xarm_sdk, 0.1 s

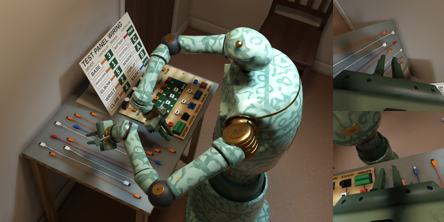R 345 50 86, -66 18 -73, 27 96 0, 20. L 649 166 123, 75 -15 -65, 36 -74 58, 19. Base. Camera 304 1072 1433, 4 -65 -76, -98 -17 9
right.set_servo_cartesian([344.5, 49.9, 86.3, -179.9, -42.9, 164.3])
right.set_gripper_position(151)
left.set_servo_cartesian([649.5, 165.5, 123.3, 138.4, -29.8, 49.7])
left.set_gripper_position(149)
base.move(0.0, 0.0, 0.0)

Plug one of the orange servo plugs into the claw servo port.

right.set_servo_cartesian([337.6, 54.5, 66.2, -179.8, -46.5, 164.3])
left.set_servo_cartesian([673.2, 141.6, 118.5, 149.7, -45.0, 26.2])
